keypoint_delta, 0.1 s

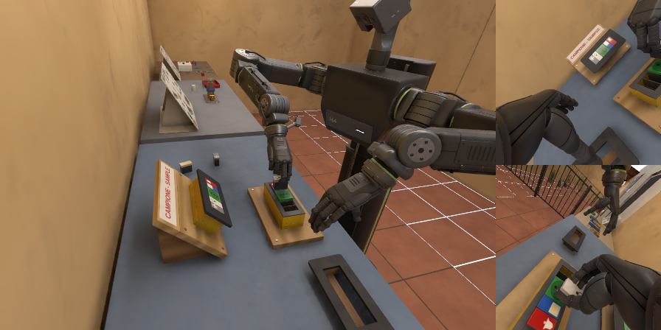R 114 407 624, 0 100 1, 19 1 -98, 16, tips 13 24 104, 20 53 105, 6 53 105, -8 36 47, -18 35 43. L 199 368 407, 0 100 0, 99 0 16, 81, tips 13 10 103, 18 -89 104, 3 -90 105, -11 -90 102, -24 -88 86. Base. Camera 539, 2 51 86, 100 -4 0

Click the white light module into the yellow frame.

R514506468500500482497500512t502521492i499491497m499490496r500500500l500500500 L500500500 B500500500
